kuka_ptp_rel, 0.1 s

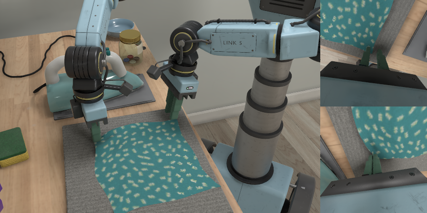R joints 88 37 -107 62 -82 70 -116, 572 -313 26, 3 2 -100, 64 77 3, 1. L joints 83 -15 -100 68 77 -74 47, 414 -181 40, 17 -10 -98, -63 -77 -3, 20. Torso joints 312. Camera 1041 114 618, -69 -36 -63, -47 88 0

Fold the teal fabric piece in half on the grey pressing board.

R: GRIP(0.0)
L: PTP_REL {A1 -0.43, A2 0.00, A3 -0.43, A4 0.01, A5 -0.60, A6 0.41, A7 0.25}
